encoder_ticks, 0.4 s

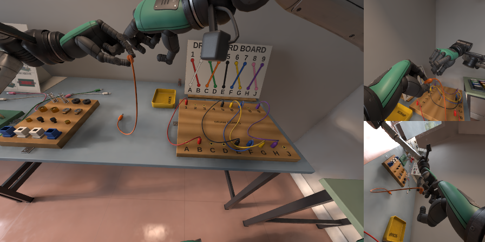R joints 127 51 -82 118 84 -46 -4, 540 -12 1072, 59 14 -79, 21 92 33, 14, tips 17 27 107, 17 67 108, 6 43 74, -10 40 66, -22 39 60. L joints 76 38 -36 86 134 -62 -21, 559 46 1064, -32 -82 -47, -49 56 -66, 1, tips 15 -36 124, 16 -59 125, 6 -45 63, -10 -42 56, -22 -42 51. Torso joints 128. Base. Camera 215 -18 1164, 71 -18 -69, -19 -98 6
3492,2627,1117,3386,3007,1524,2004,14,17,27,107,17,67,108,6,43,74,-10,40,66,-22,39,60,2917,2476,1640,3030,3578,1342,1809,1,15,-36,124,16,-59,125,6,-45,63,-10,-42,56,-22,-42,51,128,0,0,2048

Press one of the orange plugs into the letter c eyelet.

3479,2621,1110,3373,2997,1537,1996,14,17,26,106,17,68,108,6,44,73,-10,40,65,-21,39,60,2931,2426,1598,3006,3553,1383,1794,0,16,-45,121,17,-49,121,6,-45,63,-11,-43,56,-22,-42,51,129,0,0,2048
